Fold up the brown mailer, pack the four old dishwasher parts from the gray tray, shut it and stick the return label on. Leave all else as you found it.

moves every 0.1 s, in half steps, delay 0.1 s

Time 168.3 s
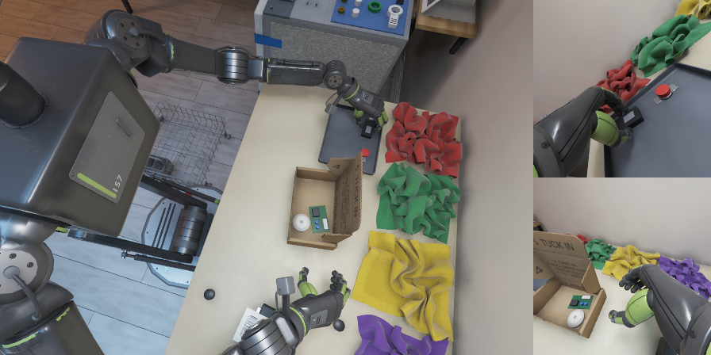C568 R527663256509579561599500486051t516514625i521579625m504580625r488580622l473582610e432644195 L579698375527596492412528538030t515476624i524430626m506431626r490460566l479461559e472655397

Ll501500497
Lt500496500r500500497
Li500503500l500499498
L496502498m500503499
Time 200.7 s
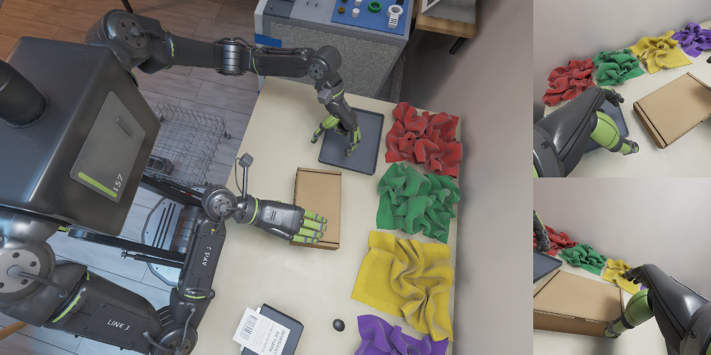C568 R517666287547588507584457467096t515488623i521605624m504606625r487606621l472604602e447662226 L541671345479592468404487524084t515502624i524404625m506404625r490459566l478461560e470653402

R483480419481518483500 L472478530530484466500
R489488447487512489500 L483484521519490479500
L493492510509496491500
R498498496
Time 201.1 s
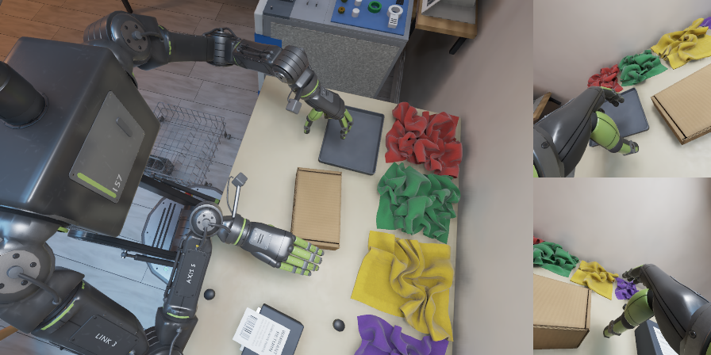C568 R514662271557582491575444463096t515488623i521605624m504606625r487607621l472604602e441660217 L537667352504599485401506513084t515502624i524404625m506404625r490459566l478461560e462652411

hold
L498498498
hold
Ri501501500r500498500
Rm501500500r500480501l501492504
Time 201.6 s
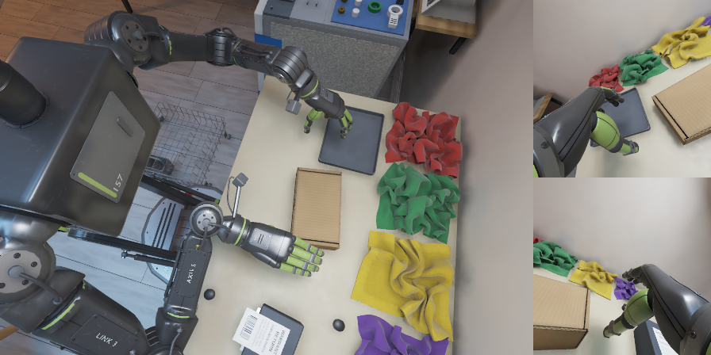C568 R514662271556582491575445463096t515488623i521605624m504606625r487607621l472604602e441660216 L537667352504599486401506513084t515502624i524404625m506404625r490459566l478461560e462652412

Ri502501500r501449487l503465506
Ri502500500m502500500r502439458l507440486
Rr502460450l506448457
Rl506477454
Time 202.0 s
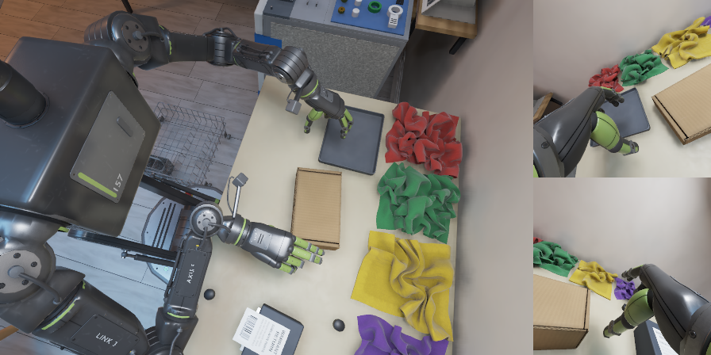C568 R514662271556582491575445463096t515488623i523605625m506606625r489544592l476549598e441660217 L537667352504599486401506513084t515502624i524404625m506404625r490459566l478461560e462652412

Rl500497474
hold
Rr500500498l500500498
Rr500500498
Rr500500498l500500499 Lt500502500i499498500m500499500r500501503
Rr500500498 Lt500505500i498494500m499496500r500502518l501503510
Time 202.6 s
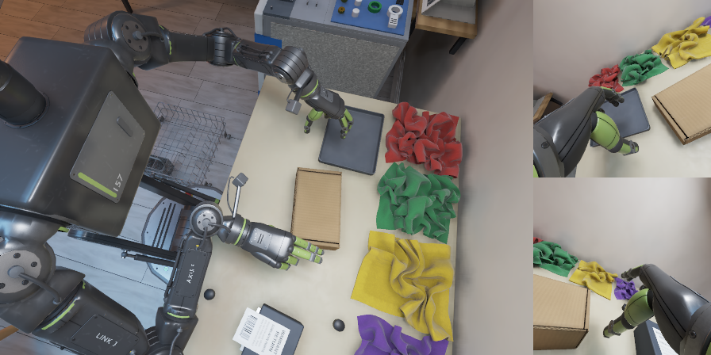C568 R514662271556582491575445463096t515488623i523603625m506606625r490539569l479539561e441660217 L537667352504599486401506513084t515502624i524404625m506404625r490459566l478461560e462652412

Lt500508499i498492499m498492500r497481546l500495533
Rr500500498 Lt500507499i498494499m498492500r496450551l496466547
Rr500501499 Lr498439532l491437531
Rr500501499 Lr500455508l493447508
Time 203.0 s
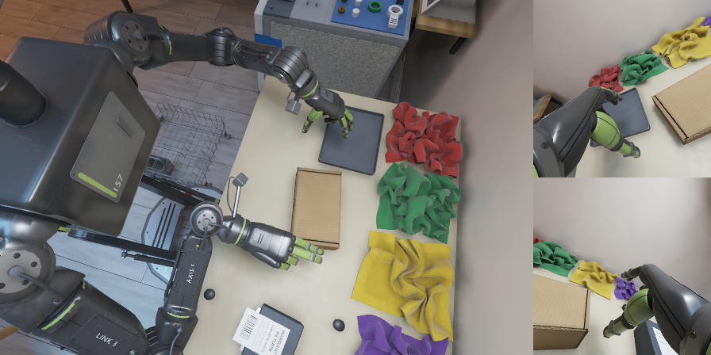C568 R514662271556582491575445463096t515488623i523603625m506606625r490539567l479539560e441660217 L537667352504599486401506513096t515511623i522395624m505396626r487441614l478454597e462652412

Lr501479498l499473495
Lm500499500r500491498l501489495
Ll500494497
hold
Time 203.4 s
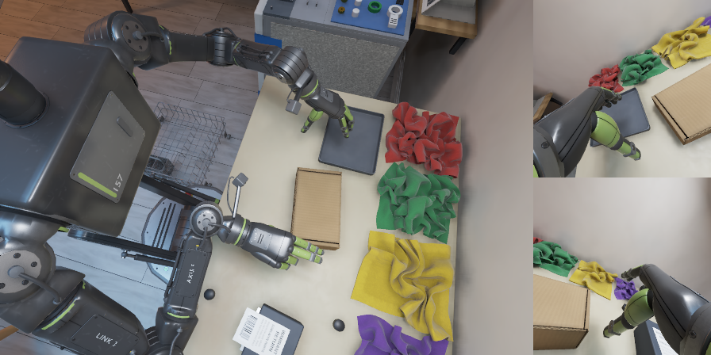C568 R514662271556582491575445463096t515488623i523604625m506606625r490540567l479539560e441660217 L537667352504599486401506513096t515512623i521394624m504394625r488395622l472399604e462652412

hold
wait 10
B500499500
B498491500
B496477500
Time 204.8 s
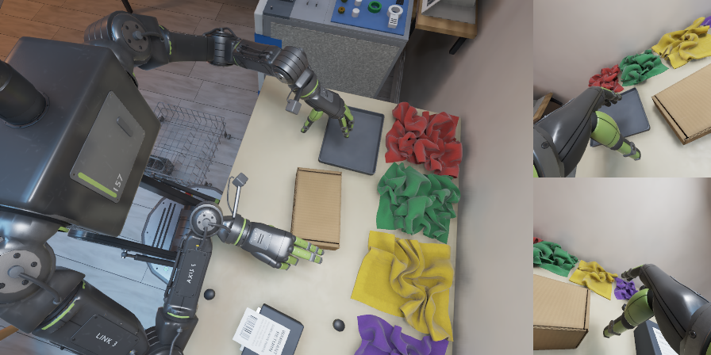C568 R514662271556582491575445463096t515488623i523604625m506606625r490540566l479539560e441660216 L537668352504599486401506513096t515512623i521394624m504394625r487393621l472396602e462652411

B493463500
R493498486 B491452500
B490445500
B490443500
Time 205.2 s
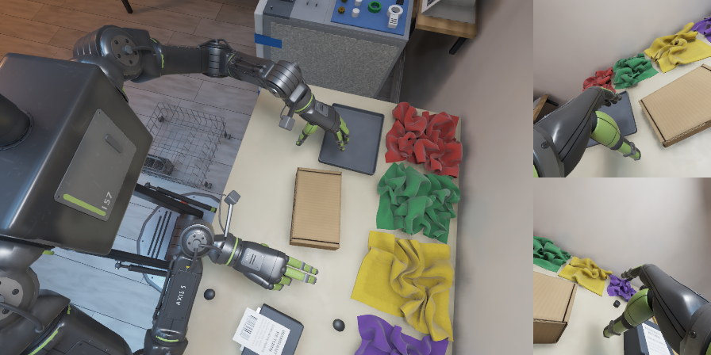C568 R509662258556582490575445463096t515488623i523604625m506606625r490540567l479539560e435660202 L532668339504599485401506513096t515512623i521394624m504394625r487393621l472396602e457652398

B490447500
B492455500
B494466500
B496480500
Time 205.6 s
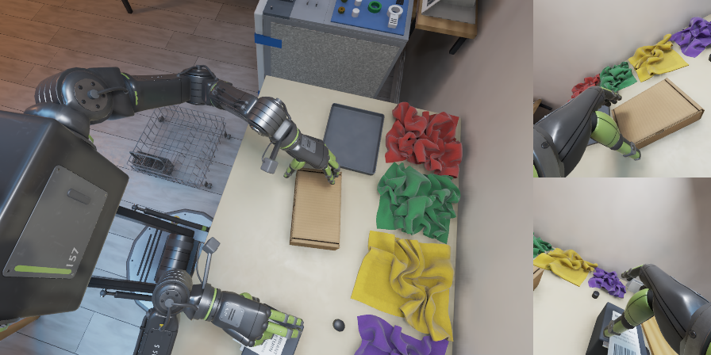C568 R501662235557582491575445463096t515488623i523604625m506606625r490540567l479539560e428660181 L524667316504599486401506513096t515512623i521394624m504394625r487393621l472396602e449652376

hold
hold
hold
hold
